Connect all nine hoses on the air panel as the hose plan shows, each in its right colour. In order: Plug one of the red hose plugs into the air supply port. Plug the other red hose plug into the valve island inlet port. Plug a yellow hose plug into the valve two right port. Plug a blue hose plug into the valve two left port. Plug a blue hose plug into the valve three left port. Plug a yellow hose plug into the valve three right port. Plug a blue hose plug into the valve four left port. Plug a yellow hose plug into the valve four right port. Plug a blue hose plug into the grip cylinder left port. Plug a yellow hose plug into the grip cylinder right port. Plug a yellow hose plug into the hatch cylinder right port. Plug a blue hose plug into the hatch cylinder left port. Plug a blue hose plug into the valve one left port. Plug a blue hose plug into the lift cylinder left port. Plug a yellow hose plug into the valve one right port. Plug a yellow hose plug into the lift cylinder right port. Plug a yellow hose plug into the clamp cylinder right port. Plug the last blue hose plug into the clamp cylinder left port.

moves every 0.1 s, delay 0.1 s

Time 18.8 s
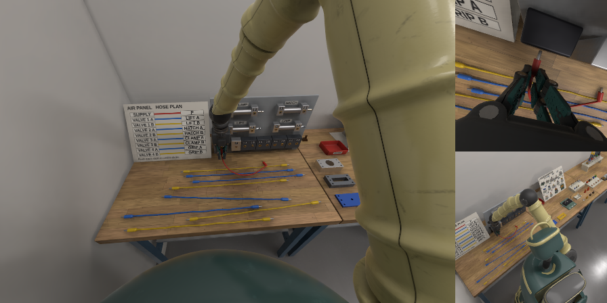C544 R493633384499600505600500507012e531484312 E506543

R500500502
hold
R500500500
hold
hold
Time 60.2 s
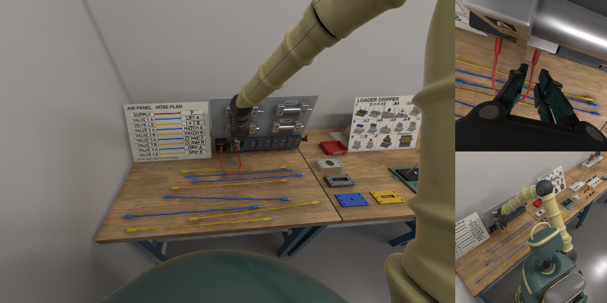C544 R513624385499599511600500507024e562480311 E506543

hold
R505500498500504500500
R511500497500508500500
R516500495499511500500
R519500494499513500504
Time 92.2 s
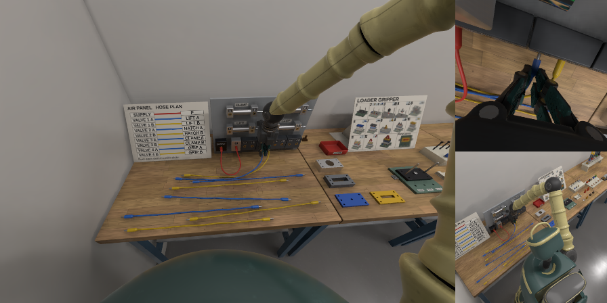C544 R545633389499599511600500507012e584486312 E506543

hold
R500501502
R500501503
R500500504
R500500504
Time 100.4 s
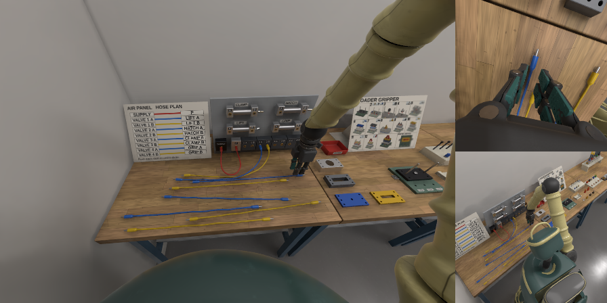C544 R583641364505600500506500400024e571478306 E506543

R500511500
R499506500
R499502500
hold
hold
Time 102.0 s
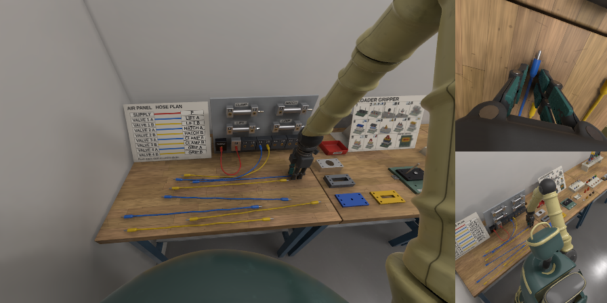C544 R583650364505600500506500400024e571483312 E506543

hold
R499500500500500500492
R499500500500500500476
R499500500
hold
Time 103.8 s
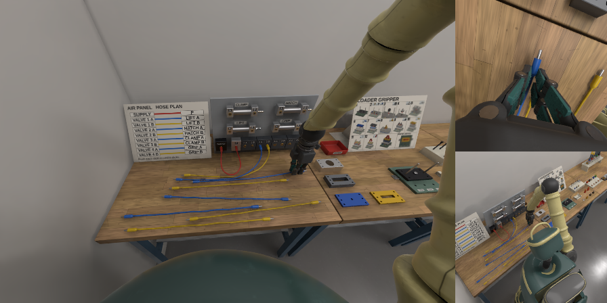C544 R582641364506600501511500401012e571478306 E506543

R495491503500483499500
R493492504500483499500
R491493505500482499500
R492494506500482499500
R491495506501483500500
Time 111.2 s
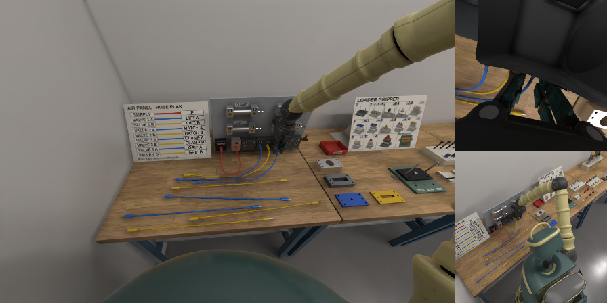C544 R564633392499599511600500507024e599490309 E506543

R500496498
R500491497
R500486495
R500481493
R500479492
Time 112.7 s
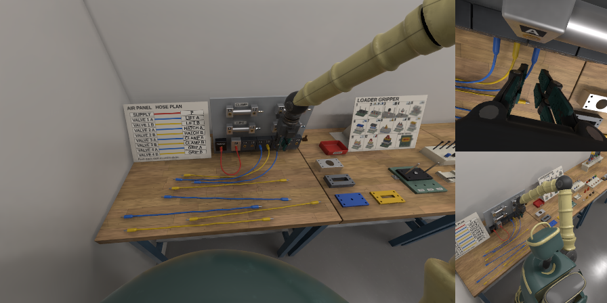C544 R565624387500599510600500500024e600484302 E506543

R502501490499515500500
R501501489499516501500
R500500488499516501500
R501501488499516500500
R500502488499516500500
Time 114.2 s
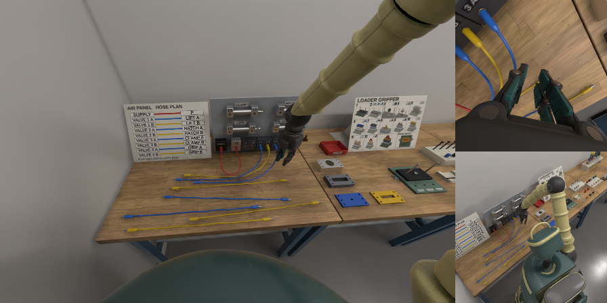C544 R565628368505600504561500421024e574472298 E506543

R496507488500517500500
R495508487500516500500
R495509486500516500500
R495509487500516500500
R495509487500516500500
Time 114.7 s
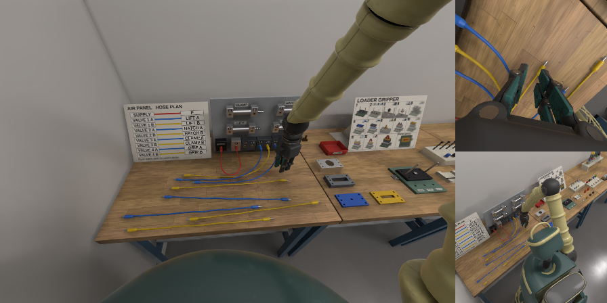C544 R562632361506600502533500406024e563471298 E506543

R495508488500515500500
R495507489499512500500
R496506493500509500500
R498504495500507500500
R499502497
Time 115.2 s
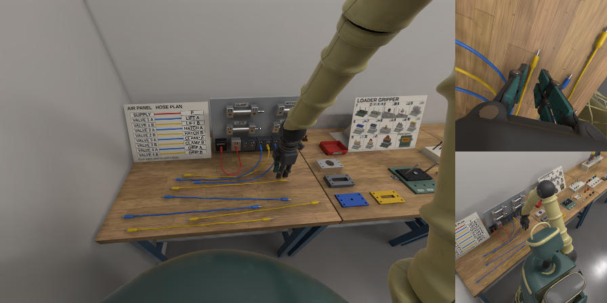C544 R560636356506600501511500401024e554472300 E506543

hold
hold
hold
R500503500
R500506500500501500500
R500510500500502500500
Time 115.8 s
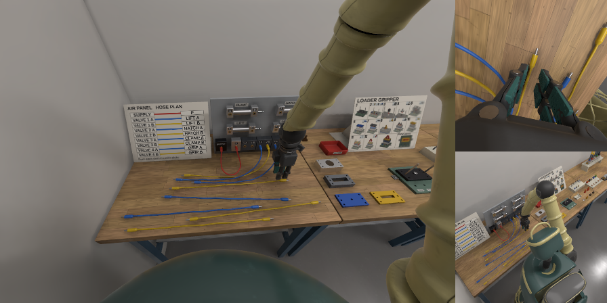C544 R560638356506600500509500400024e554473301 E506543

R500513500500502500500
R500515500500502500500
R500515500
R500511500
R500506500
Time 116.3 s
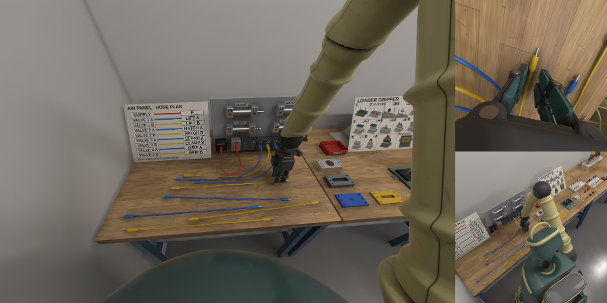C544 R560645356506600500506500400024e552477306 E506543

R500502500
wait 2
R500501500
R500503500
R500505500
R499505500
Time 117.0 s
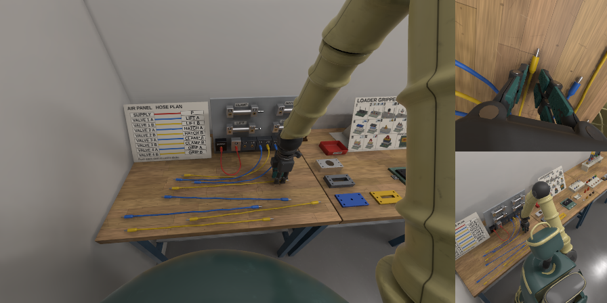C544 R560647356506600500506500400024e552479308 E506543

R499504500
R500503500
R500503500
R500503500
R500502500
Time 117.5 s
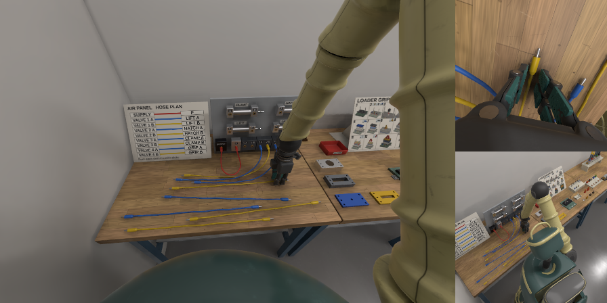C544 R560649356506600500506500400024e552480310 E506543

hold
hold
R500500500500500500492
R500500501500500500476
R500501501
hold
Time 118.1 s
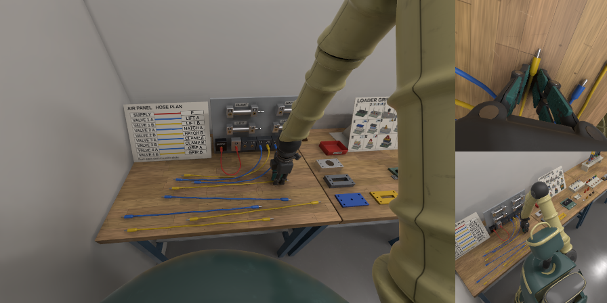C544 R560650356506600500506500400019e552481311 E506543

hold
hold
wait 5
R504492500e508495493
R509483499
R519480496500497500500
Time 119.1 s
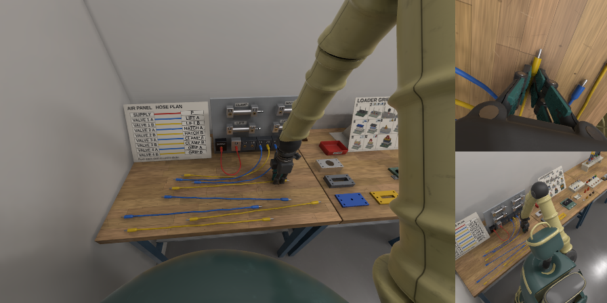C544 R560650356506600500506500400012e553480310 E506543

R529483492500493499500
R537486488500490498500
R539488486500488497500
R526490490501486498500
R511493497500484498500
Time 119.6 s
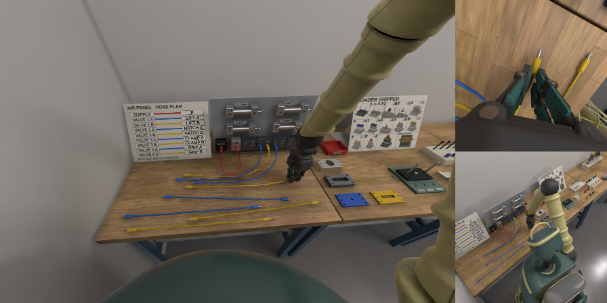C544 R577640351508600502520500402012e565473300 E506543

R503494503500483498500
R500495507500483499500e515498495
R501495509500482500500
R502496510500482500500
R501496512500483500500
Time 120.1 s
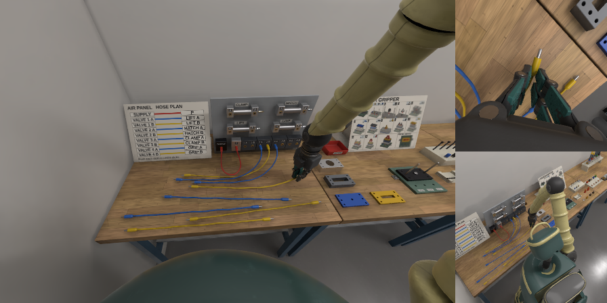C544 R580636353509600505550500413012e573471297 E506543

R500496514500482500500
R501497514500482500500
R502498514500482500500
R501498515500482500500
R500498514500483500500
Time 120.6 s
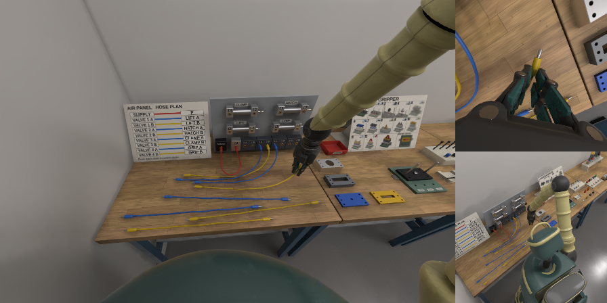C544 R581635360506600507576500435012e583473296 E506543

R499498514501483500500
R498498514501482500500
R497498513501482500500
R495498515501482500500
R493499515500482500500e523512503
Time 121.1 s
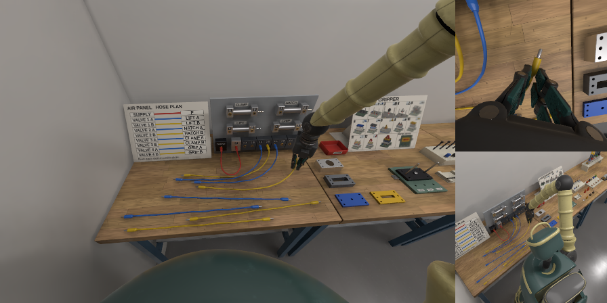C544 R580634368504599510593500464012e594477296 E506543

R492499516500482500500
R492499520501483500500
R492499522501483500500
R493499522501486500500
R495500521501489501500
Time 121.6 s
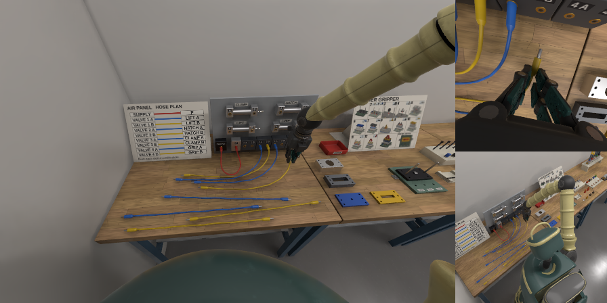C544 R576633378501599511600500497012e604484300 E506543

R497501518
R498501516500498500500
R498500510
R499499504
R500499501
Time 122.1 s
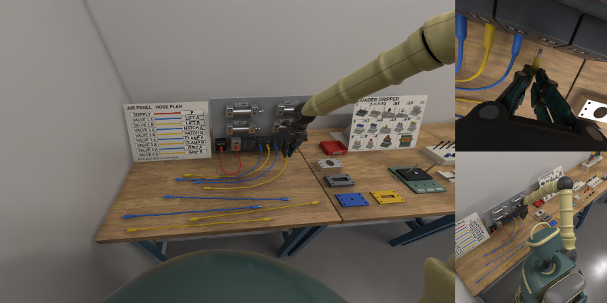C544 R575634387499599511600500507012e607489304 E506543

hold
hold
R500499501
R501498503
R501498504
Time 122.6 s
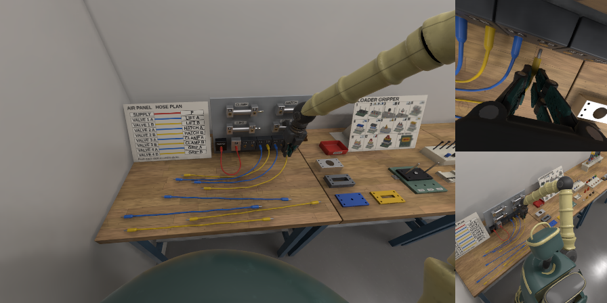C544 R575634387499599511600500507012e606489304 E506543

R500499503
R499500502
R499500502
R499500502
R499499502
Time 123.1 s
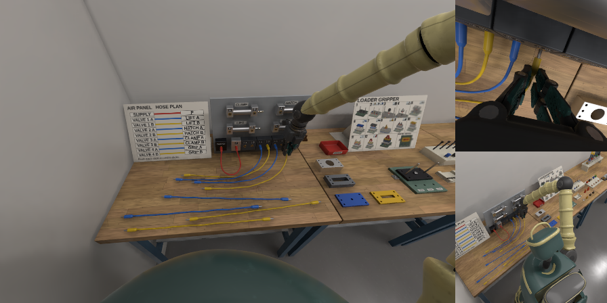C544 R575633389499599511600500507012e607490305 E506543

R500499502
R500499503
R499500503
R499500503
hold
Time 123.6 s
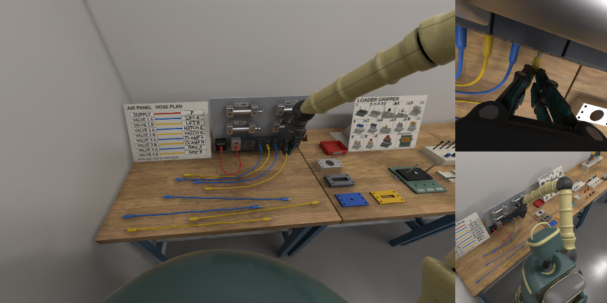C544 R575633390499599511600500507012e606490305 E506543

hold
hold
hold
R500499501
R500499502
R500499503
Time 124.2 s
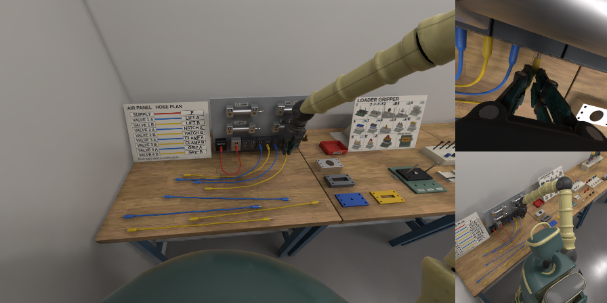C544 R575633391499599511600500507012e606490306 E506543

R499500503
R499500503e503502501
R499500504
R500500505
R499500505
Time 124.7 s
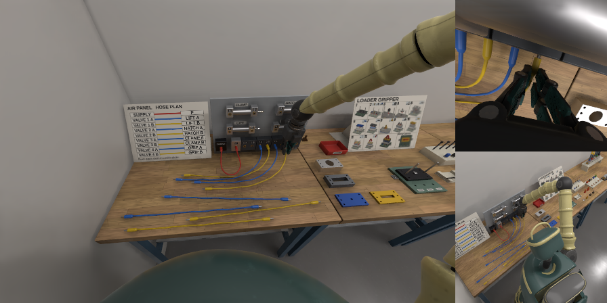C544 R575633392499599511600500507012e607491306 E506543

R499500505
R499500506
R499500507
R499500507
R499500506
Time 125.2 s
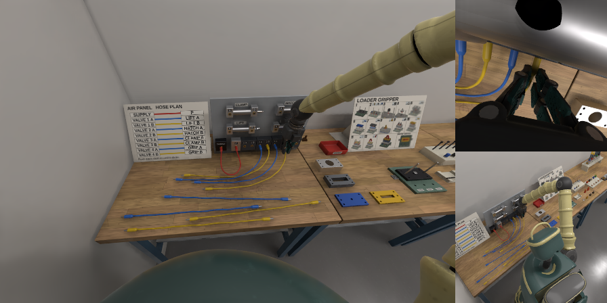C544 R575633393499599510600500507012e607492307 E506543

R500500506
R500500506
hold
hold
R500500503
R500500501
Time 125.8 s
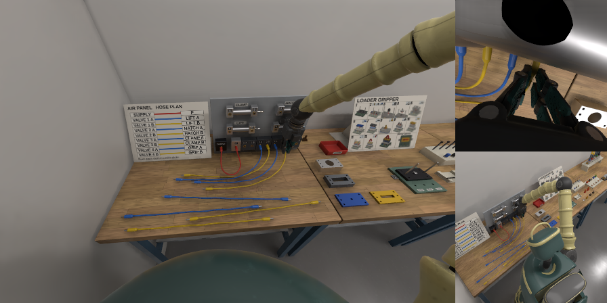C544 R575633393499600510600500507012e608492307 E506543

R500500499
R500500498
hold
hold
R499499498
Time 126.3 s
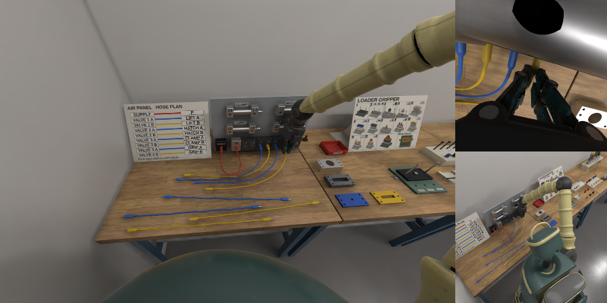C544 R575633393499599511600500507012e607491306 E506543

hold
hold
R500499499500500500514
R500499500500500500512
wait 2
R500499499
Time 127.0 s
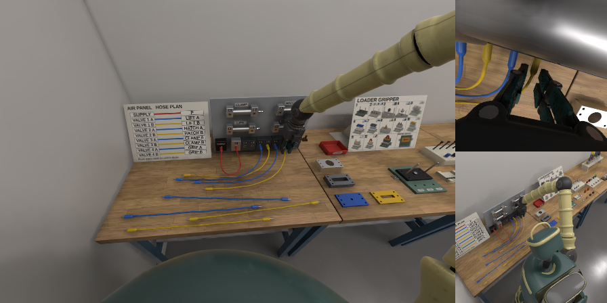C544 R575633393499599511600500507024e607491306 E506543

R500496498
R500491497
R500486495
R500481493
R500479491
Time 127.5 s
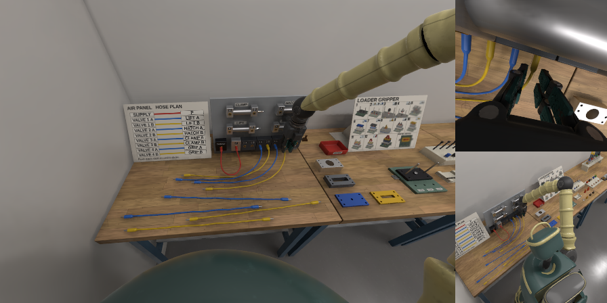C544 R575629392499599511600500507024e607489304 E506543

R500486494
R500495498
hold
hold
R499500496500504500500
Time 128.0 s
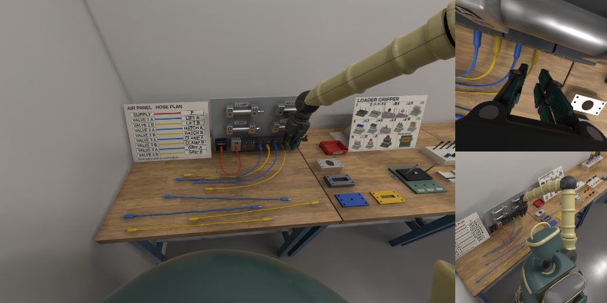C544 R575624389499599511600500507024e608486299 E506543

R499501491499508500500e495495497
R498501487499511500500
R497502484499513500500
R497501482499516500500
R496502480499517500500
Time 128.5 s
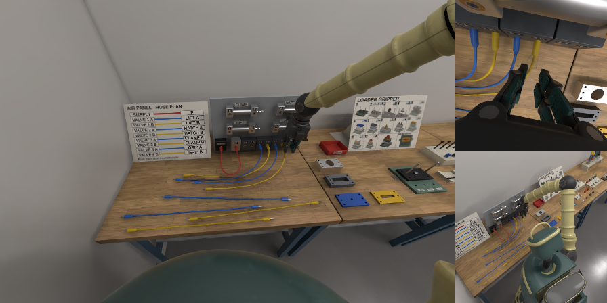C544 R575624384501599510600500491024e604482298 E506543

R496503480499517501500
R496503480498517501500
R496503479498517500500e482490496
R495503479498518500500
R494502479499518500500
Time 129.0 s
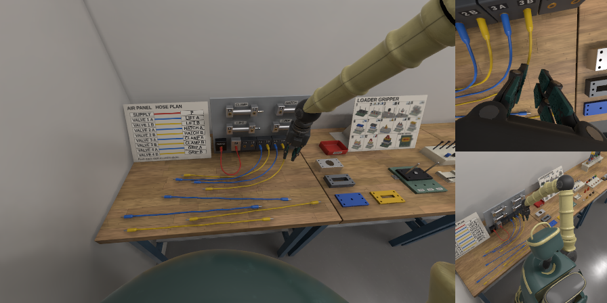C544 R573626373503600507591500460024e593476295 E506543

R495503479499517500500
R495504479499517500500
R495504478499517500500
R494504479500517500500
R492505478500517500500
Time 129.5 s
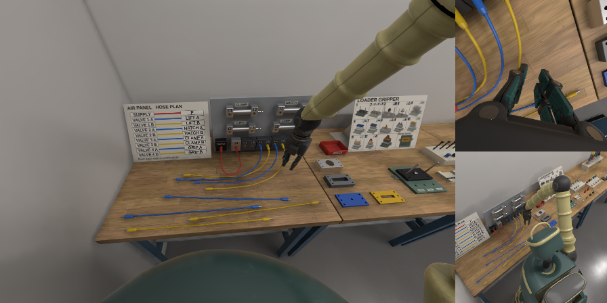C544 R570628363504600505575500434024e580470293 E506543

R491505478499517500500
R491505479499517500500
R491505479500518500500
R489506478500518500500e480496497
R488506478500517500500
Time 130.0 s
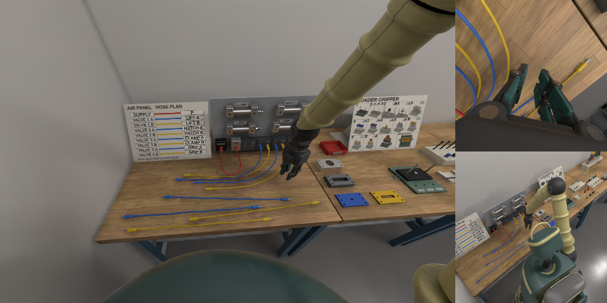C544 R565631350506600503547500411024e566467291 E506543

R489506478500517501500
R488506478500517501500
R488506479500517500500
R488506480499516500500
R490505483499513500500
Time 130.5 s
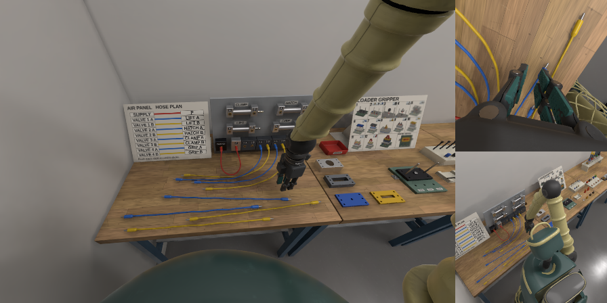C544 R559634338506600502515501401024e554466290 E506543

R493504487500510500500
R495503491500507500500
R497501496
hold
hold
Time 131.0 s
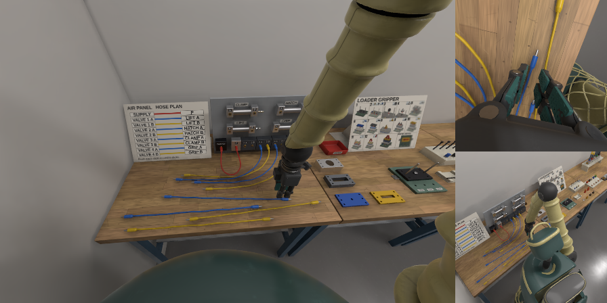C544 R555636332506600500498500400024e548466290 E506543

R499504499500501500500
R499508499
R499511500500502500500
R499513500
R499515500500502500500
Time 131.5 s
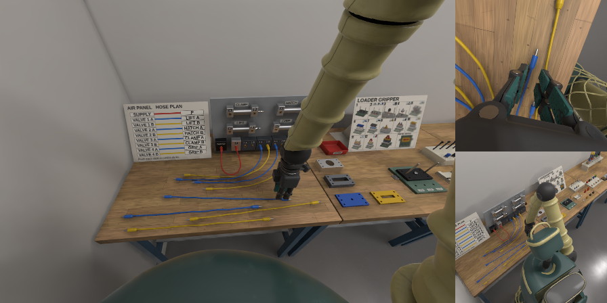C544 R555639331506600500496500400024e547468293 E506543

R499514500500502500500
R500510500
R500506499
R500503499
hold
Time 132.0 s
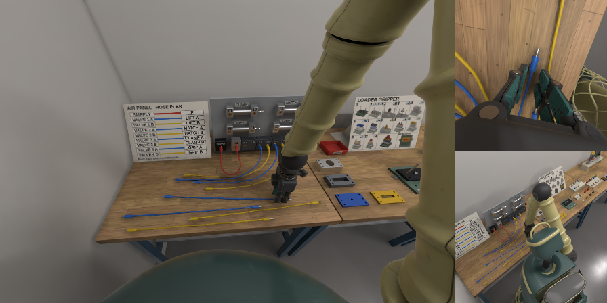C544 R555646331506600500494500400024e546472299 E506543

hold
hold
R500500500
R500502500
R500504500
R500505500
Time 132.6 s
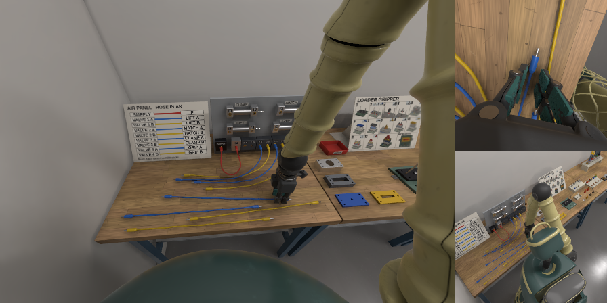C544 R555647331506600500494500400024e546473300 E506543

R499504500
R499503500
R500503499
R500503500
R500503500
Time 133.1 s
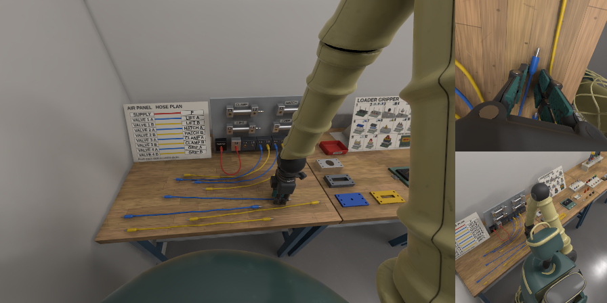C544 R555649331506600500494500400024e545474302 E506543

hold
hold
hold
R500500501500500500492
R500500501500500500476
R500501501
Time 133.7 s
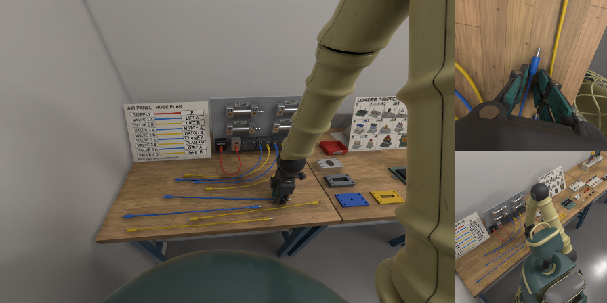C544 R555649332506600500494500400012e545475303 E506543

hold
hold
hold
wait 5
R506493501
R514485501
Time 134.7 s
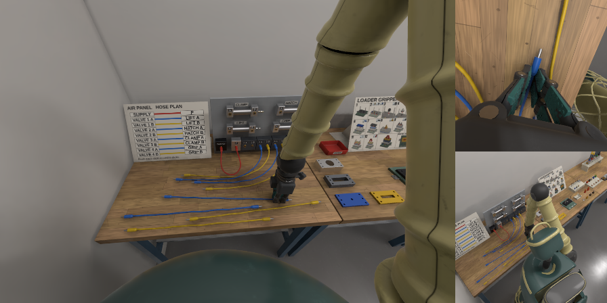C544 R555649332506600500494500400012e545475303 E506543

R525482500500497500500
R536484501500494499500
R545488503500492498500
R549490504500491497500e530495491
R541491505500489497500
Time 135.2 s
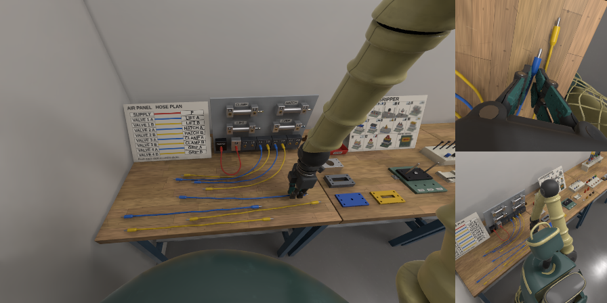C544 R573641333507600501504500400012e558470296 E506543

R529493507500487498500
R519494510500485498500
R515494512500483498500
R513494512500482499500
R512495513500482500500
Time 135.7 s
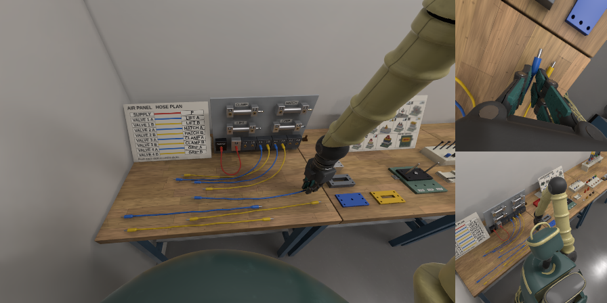C544 R587638337509600503531500405012e571468292 E506543

R511495514500482500500
R509495515500482500500
R507496516501482500500
R507497517501482500500
R506497518500482499500e526506498
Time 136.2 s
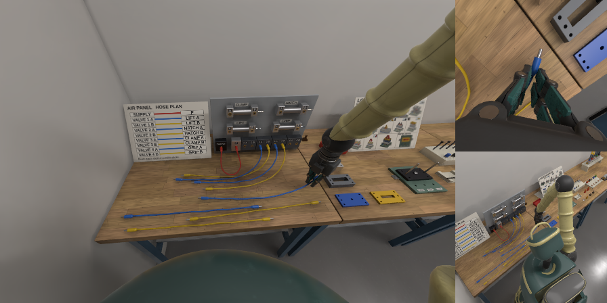C544 R592635345507600506561500421012e584469290 E506543

R505497518500482500500
R504498518501482500500
R502498519501482500500
R498497520500482500500
R495498520500482500500
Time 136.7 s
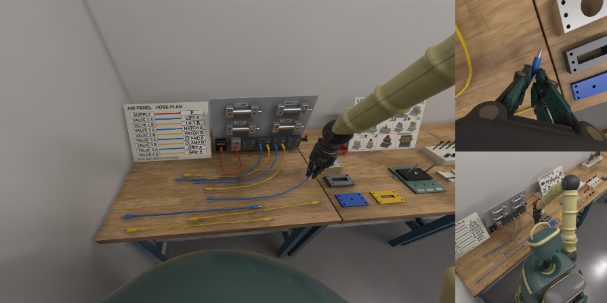C544 R595634356505599509585500447012e598473288 E506543

R493498521501482500500
R491498523501482500500
R490498524501482500500
R489500526501482500500
R489500528501482500500
